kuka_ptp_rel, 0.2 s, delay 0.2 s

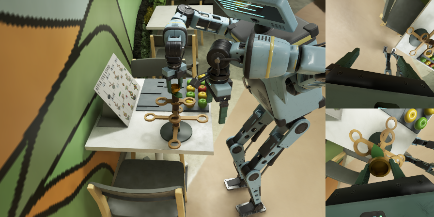R joints 133 17 -104 93 -72 82 139, 489 -40 1023, 0 0 -100, -92 -39 0, 54. L joints 3 132 33 103 129 -87 31, 435 350 1176, 0 0 -100, 0 -100 0, 110. Torso joints 434. Base. Camera 726 1023 1749, -12 -78 -61, -98 20 -5

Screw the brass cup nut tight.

R: PTP_REL {A1 -0.12, A2 -0.03, A3 0.18, A4 -0.19, A5 0.12, A6 0.19, A7 -1.04}
R: GRIP(64.0)
